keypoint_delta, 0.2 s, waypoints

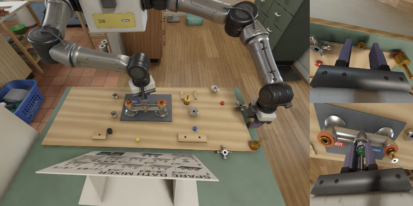R -71 511 435, 0 100 0, -94 0 -33, 18. L 404 596 359, 0 100 1, -5 1 -100, 40. Base. Camera 1485, -4 78 62, 100 5 0

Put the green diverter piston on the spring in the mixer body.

R500500500496500498505500501 L500505499500501501499500501
